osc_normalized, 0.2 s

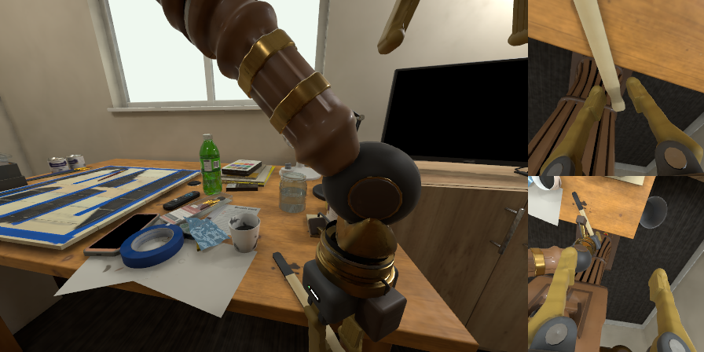R 411 -127 347, 0 0 -100, 0 -100 0, 100. L 336 -42 6, 0 0 -100, 54 -84 0, 30. Camera 179 17 268, 94 18 -30, 19 -98 0

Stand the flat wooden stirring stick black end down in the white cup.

[0.000, 0.000, 0.000, 0.000, 0.000, 0.000, -1.00, 0.003, -0.001, -0.004, 0.000, 0.000, 0.000, 0.40]
